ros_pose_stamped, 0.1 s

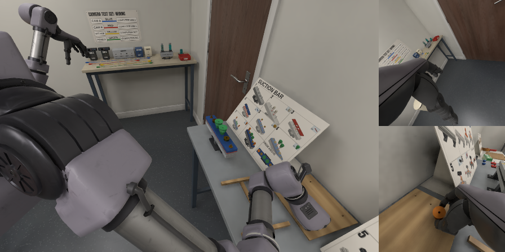R 351 -699 32, 41 -28 -87, -66 -75 -7, 9, tips 15 29 124, 22 63 125, 5 44 72, -11 40 64, -27 38 58. L 592 425 346, 0 0 -100, -100 0 0, 96, tips 15 12 123, 26 -105 124, 5 -106 125, -16 -106 122, -40 -102 103. Base. Camera -51 -409 623, 74 27 -62, 35 -94 1
right_pose: {position: {x: 0.3506, y: -0.6990, z: 0.0320}, orientation: {x: 0.900, y: -0.350, z: 0.253, w: 0.059}}
right_gripper: {position: 0.0093}
right_thumb: {thumb_x: 0.0146, thumb_y: 0.0289, thumb_z: 0.1236}
right_index: {index_x: 0.0219, index_y: 0.0627, index_z: 0.1248}
right_middle: {middle_x: 0.0050, middle_y: 0.0436, middle_z: 0.0721}
right_ring: {ring_x: -0.0114, ring_y: 0.0402, ring_z: 0.0638}
right_little: {little_x: -0.0271, little_y: 0.0377, little_z: 0.0575}
left_pose: {position: {x: 0.5924, y: 0.4253, z: 0.3460}, orientation: {x: 0.707, y: -0.707, z: 0.000, w: 0.000}}
left_gripper: {position: 0.0960}
left_thumb: {thumb_x: 0.0150, thumb_y: 0.0120, thumb_z: 0.1231}
left_index: {index_x: 0.0259, index_y: -0.1054, index_z: 0.1244}
left_middle: {middle_x: 0.0050, middle_y: -0.1062, middle_z: 0.1253}
left_ring: {ring_x: -0.0161, ring_y: -0.1063, ring_z: 0.1217}
left_little: {little_x: -0.0397, little_y: -0.1020, little_z: 0.1032}
base: {forward: 0.0000, left: 0.0000, turn_left: 0.000}

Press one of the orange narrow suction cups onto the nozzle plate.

right_pose: {position: {x: 0.3506, y: -0.6990, z: 0.0321}, orientation: {x: 0.900, y: -0.350, z: 0.253, w: 0.059}}
right_gripper: {position: 0.0000}
right_thumb: {thumb_x: 0.0174, thumb_y: 0.0494, thumb_z: 0.1170}
right_index: {index_x: 0.0210, index_y: 0.0438, index_z: 0.1173}
right_middle: {middle_x: 0.0050, middle_y: 0.0436, middle_z: 0.0692}
right_ring: {ring_x: -0.0114, ring_y: 0.0402, ring_z: 0.0609}
right_little: {little_x: -0.0271, little_y: 0.0377, little_z: 0.0552}
